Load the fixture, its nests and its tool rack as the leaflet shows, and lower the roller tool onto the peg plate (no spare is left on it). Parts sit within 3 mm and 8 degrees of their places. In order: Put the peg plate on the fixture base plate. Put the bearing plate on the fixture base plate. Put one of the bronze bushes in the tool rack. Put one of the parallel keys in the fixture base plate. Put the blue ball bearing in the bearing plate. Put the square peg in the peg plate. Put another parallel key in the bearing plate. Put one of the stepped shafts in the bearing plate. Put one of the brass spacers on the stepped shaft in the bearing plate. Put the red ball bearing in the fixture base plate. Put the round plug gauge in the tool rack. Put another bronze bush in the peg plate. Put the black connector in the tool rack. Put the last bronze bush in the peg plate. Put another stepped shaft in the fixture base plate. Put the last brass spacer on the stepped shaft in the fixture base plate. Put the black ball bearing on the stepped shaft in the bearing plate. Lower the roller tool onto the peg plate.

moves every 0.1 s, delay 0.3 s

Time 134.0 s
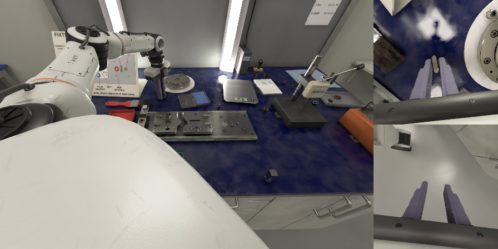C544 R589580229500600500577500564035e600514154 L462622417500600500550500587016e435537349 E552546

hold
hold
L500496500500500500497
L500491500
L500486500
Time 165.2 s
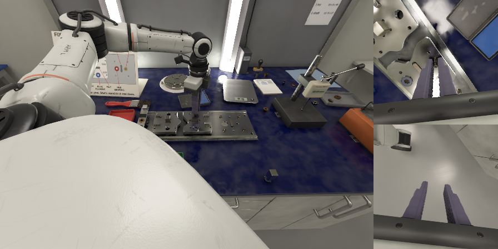C544 R589580229500600500577500564035e600514154 L505611376500600500544500590011e437530349 E552546

hold
L500501500
L500501500
L499501500
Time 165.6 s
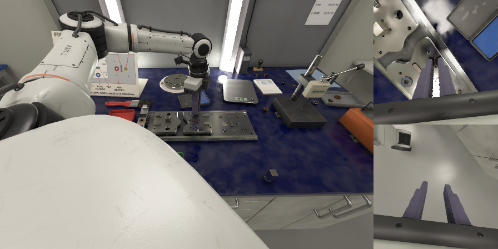C544 R589580229500600500577500564035e600514154 L505611376500600500544500590011e437530349 E552546

hold
hold
hold
hold
hold
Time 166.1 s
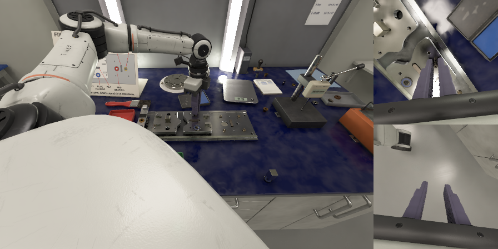C544 R589580229500600500577500564035e600514154 L505612376500600500544500590011e437530349 E552546

hold
L499501500
hold
L498500500
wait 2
L499501500
hold
L499501500
hold
L500502500
hold
L500502500
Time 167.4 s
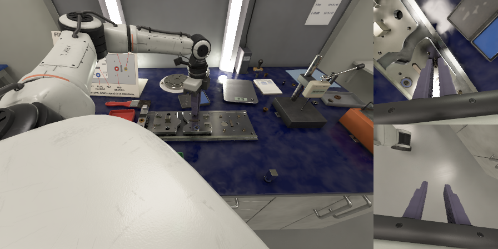C544 R589580229500600500577500564035e600514154 L505612376500600500544500590011e436530349 E552546

L500502500
hold
hold
hold
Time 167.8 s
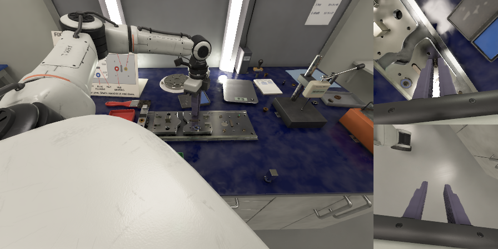C544 R589580229500600500577500564035e600514154 L505613376500600500544500590011e437530350 E552546

hold
hold
L500501501500500500513
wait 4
L501500499
hold
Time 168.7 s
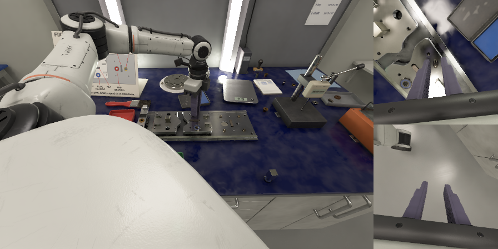C544 R589580229500600500577500564035e600514154 L505613376499600500544500590024e437530350 E552546

L500500500
hold
hold
L500493500500500500510e501495500
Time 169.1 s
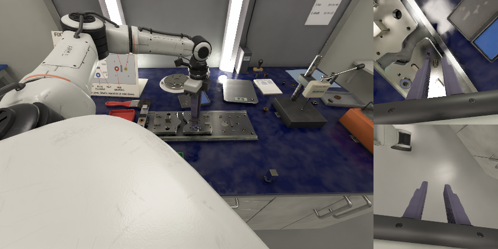C544 R589580229500600500577500564035e600514154 L505613376499600500544500590024e437530350 E552546

L500486500
L500479500
L498473501
L490469502500501500500
L480470503500503501500
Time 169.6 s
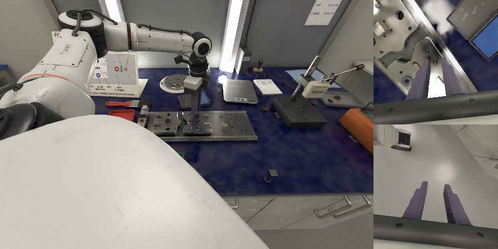C544 R589580229500600500577500564035e600514154 L505609376499600500544500590024e437529349 E552546

L468480503500504501500
L460492503500505501500
L456498505501505501500
L456499505501505502500
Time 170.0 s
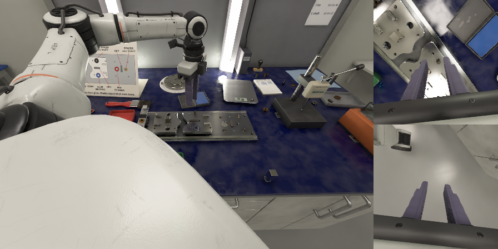C544 R589580229499600500577500564035e600514154 L499597377499600501547500589034e432528348 E552546

L455500505501505502500
L455500506501505502500
L455500506500505502500
L457499506500506501500
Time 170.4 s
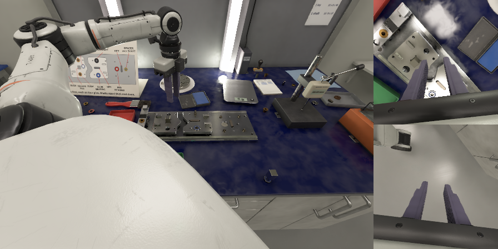C544 R589580229499600500577500564035e600514154 L482595379498600502552499585034e417533342 E552546

L457499506501506501500e480517483
L457498507501505502500e484518484
L458498507501505502500
L460499507501505502500
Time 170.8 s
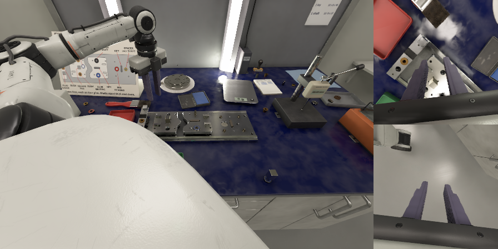C544 R589580229499600500577500564035e600514154 L459595382497600503560499580034e406540334 E552546

L460501505501505502500
L460500504501505502500e487505484
L458500506501505502500e486496484
L456500507501505501500e486492484
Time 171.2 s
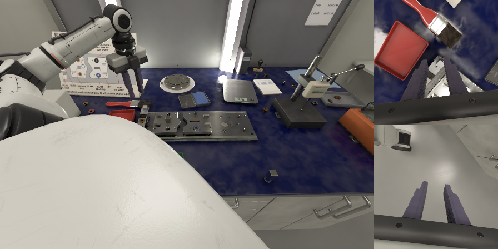C544 R589580229500600500577500564035e600514154 L441595384496600505567499575034e399547327 E552546

L456500506501505501500e488495485
L457500506501505502500
L458501505501505502500
L459502505501505502500
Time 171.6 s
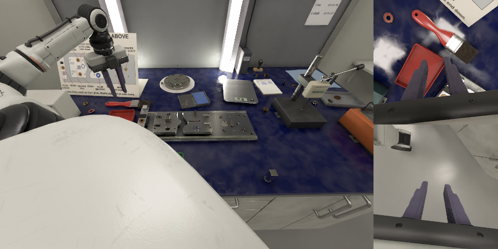C544 R589580229499600500577500564035e600514154 L422594386495600507572499569034e393547319 E552546

L457502506502505502500
L456502507502505501500
L457507510501504501500
L459512513501503501500
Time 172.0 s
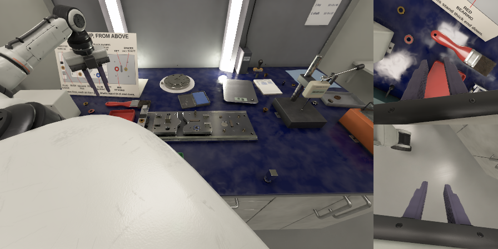C544 R589580229500600500577500564035e600514154 L403595389494599508578500563034e389547314 E552546

L463517515501503502500
L466521516501502502500
L472520515501502501500e508502512
L477517512
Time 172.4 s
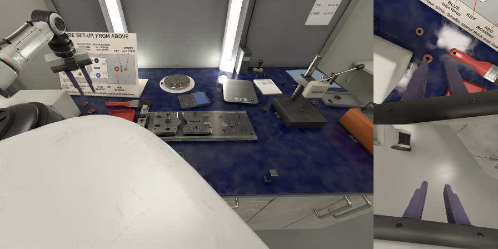C544 R589580229500600500577500564035e600514154 L384599393494599510581499558034e388546313 E552546

L483511510501501501500
L489506508
L495503505501500501500
hold
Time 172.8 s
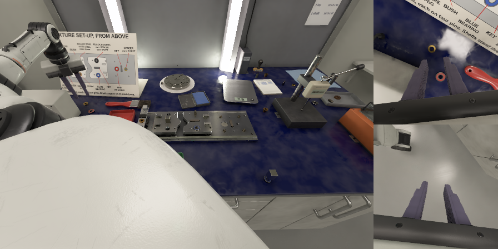C544 R589580229500600500577500564035e600514154 L372607398493599511583500556034e392546318 E552546

hold
hold
L499501501500502500503
L499502502500504500500
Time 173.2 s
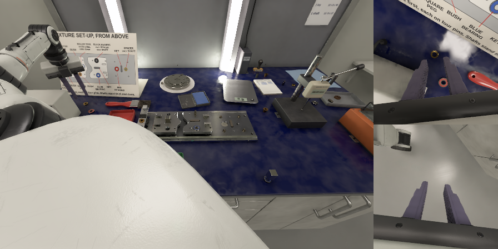C544 R589580229500600500577500564035e600514154 L370608400492599511583500556034e393545320 E552546

L499503502501505500500
L499505502501507500500
L498506503500509500495
L498507504500511500500
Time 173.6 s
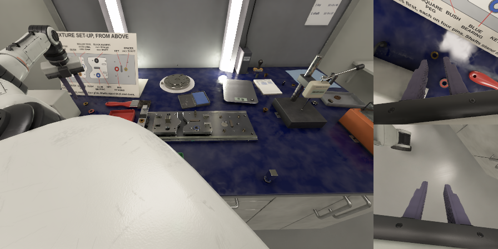C544 R589580229500600500577500564035e600514154 L370609401493599512585500552034e393545320 E552546

L498508503500511500500
L498508502500511500505
L498507503501512500500
L498509503500511500500
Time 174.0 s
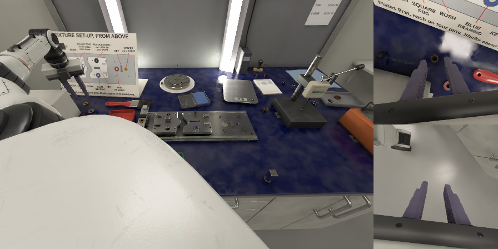C544 R589580229500600500577500564035e600514154 L369612402495599513592500539037e394545321 E552546

L498511503500510500500
L499512503501508500500
L499512503500505500500
L500510503
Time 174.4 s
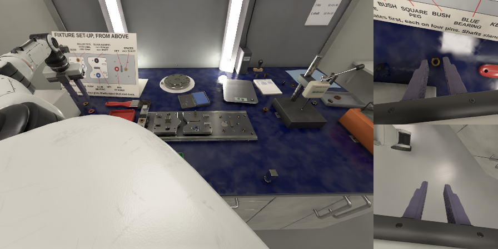C544 R589580229500600500577500564035e600514154 L368616403497599514597499523032e396546323 E552546

L500506503
L500504501
L500502500
hold
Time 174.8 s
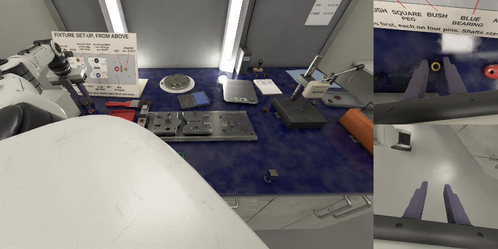C544 R589580229500600500577500564035e600514154 L368620404498599514599499517032e398546326 E552546

hold
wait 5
L500501499
hold
hold
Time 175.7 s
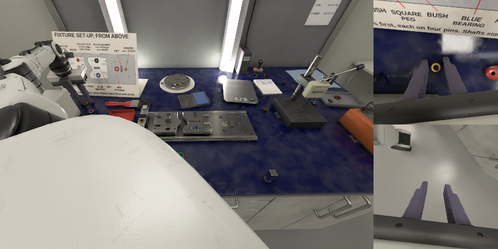C544 R589580229500600500577500564035e600514154 L368621405498599514599499517032e399547327 E552546

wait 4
L500500499500500500495
hold
hold
hold
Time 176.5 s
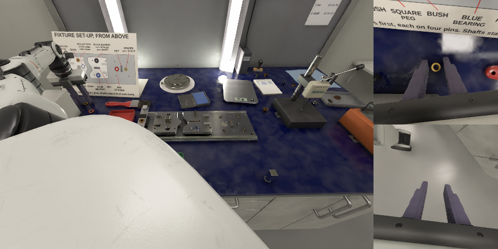C544 R589580229500600500577500564035e600514154 L368621404498599514599499517032e398547326 E552546

L500500500500500500495
hold
L500500500500500500495
hold
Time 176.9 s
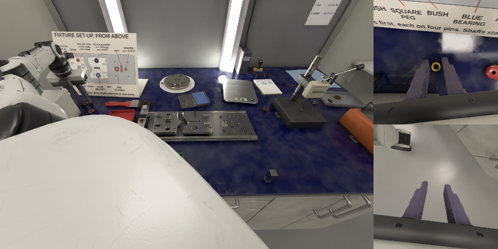C544 R589580229500600500577500564035e600514154 L367621404498599514599499517022e398547326 E552546

L500500500500500500495
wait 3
L501494501
L501486501
L501479500
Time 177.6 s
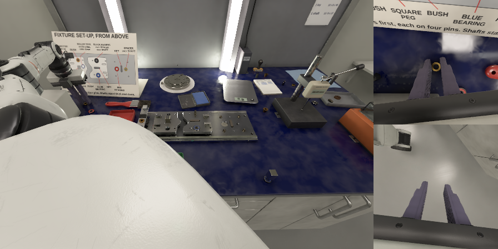C544 R589580229500600500577500564035e600514154 L367621404498599514599499517019e398547326 E552546

L503475498500499501500
L515476495500497500500
L526478492500495500500
L534483491500494500500
